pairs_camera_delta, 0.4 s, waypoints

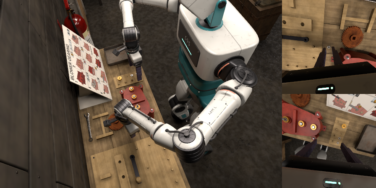R -31 -127 1118, 7 54 84, -40 -76 52, 105. L -49 192 1011, 7 52 85, -53 -70 48, 25. Base. Camera 1824, -7 -53 -85

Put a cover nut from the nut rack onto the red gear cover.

R: position x=+1 y=-49 z=+43 rotation rx=-2.1 ry=-19.2 rz=-30.5 | L: position x=+0 y=+3 z=+3 rotation rx=+0.1 ry=-0.2 rz=+0.1
